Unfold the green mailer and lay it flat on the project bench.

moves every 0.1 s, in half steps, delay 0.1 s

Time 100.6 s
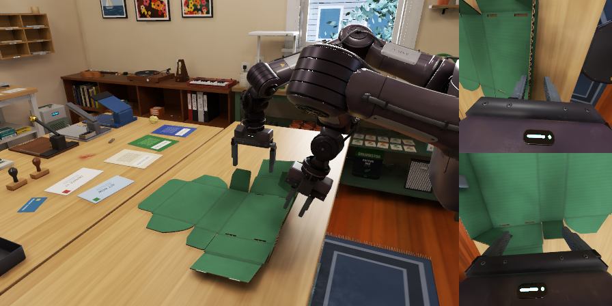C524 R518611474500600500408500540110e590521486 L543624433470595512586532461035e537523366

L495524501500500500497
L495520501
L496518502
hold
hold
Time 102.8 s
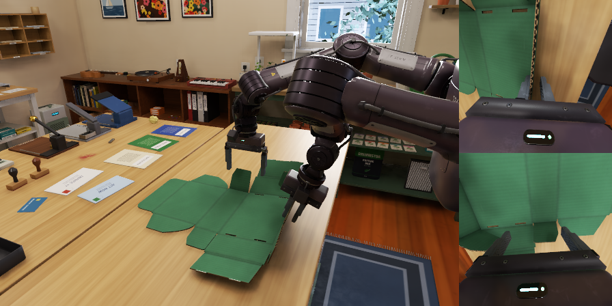C524 R512617479500600500408500540104e585528481 L541630434470594513586533462018e536527367

R488548525502500501496 L503502499500500500496
R496546519e487548483
R503542511 L503500499500500500497e502490501
R506536506 L501500498
R505526503
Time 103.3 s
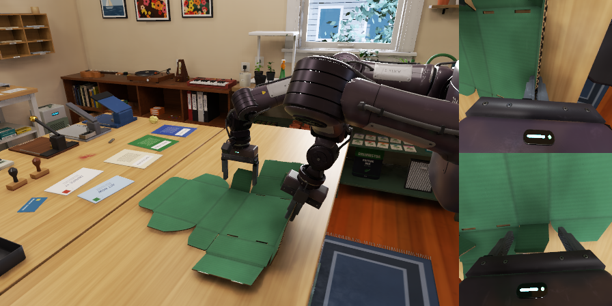C524 R508630485500600500408500540094e581539476 L541630434470595513586532462002e537526367

R505516499
R503504499499502502503
hold
R505500499500500500500
R505500499
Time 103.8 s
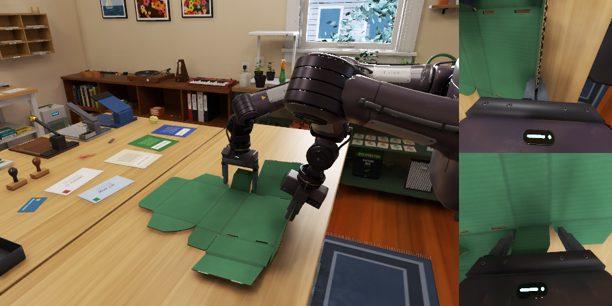C524 R508633485500600500409500541094e581542476 L541630434470595513586532461002e537526367

R505500499500500500495
hold
hold
R504502500502500501506
hold
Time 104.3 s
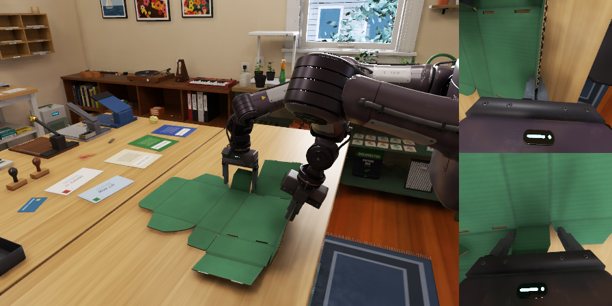C524 R508633485500600500409500541092e581542476 L541630434470595513586532461002e537526367

R507502500502500501469
R508500498502500504500
R509498496501500505500e509496524
R509498496501500505500
hold
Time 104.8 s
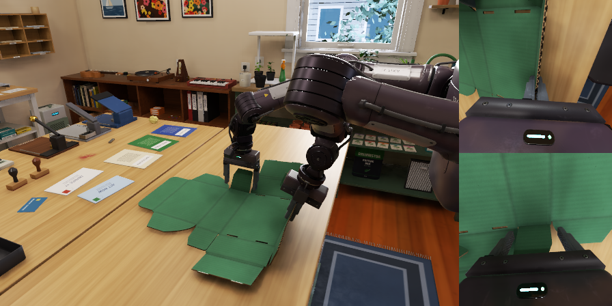C524 R509633485497600502409496541084e583540480 L541630434470595513586533462002e537526367

R503498499501500503500
hold
R503500499500500500500
R504502498
hold
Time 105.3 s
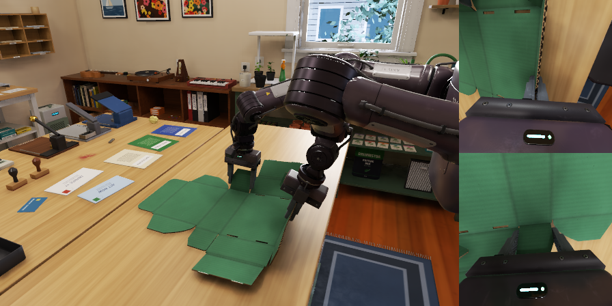C524 R509633485495600502409495541067e584540482 L541630434470595513586533462002e537527367

hold
R504500498 L504502498
R505498499499500497500 L505502499501500503500
R505494499498500496500 L505504499502500504500
R505490499498500496500 L506504497502500504500
R508488498499500495500 L506504497501500505500
